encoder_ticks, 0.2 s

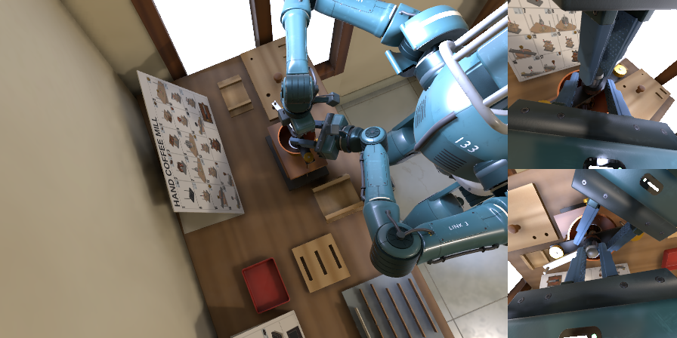R joints 98 49 -85 116 -80 98 69, 393 -184 227, 0 0 -100, 2 100 0, 22. L joints 101 -2 -112 117 -164 67 -71, 389 -181 198, 68 -62 -39, -67 -74 0, 44. Torso joints 381. Base. Camera 576 215 1241, -3 -31 -95, -93 37 -9
3168,2609,1084,3373,1140,3165,2833,22,3197,2022,769,3381,179,2816,1240,44,381,0,0,2048

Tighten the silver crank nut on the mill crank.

3168,2609,1084,3373,1141,3165,2833,13,3197,2022,769,3381,179,2816,1241,42,381,0,0,2048
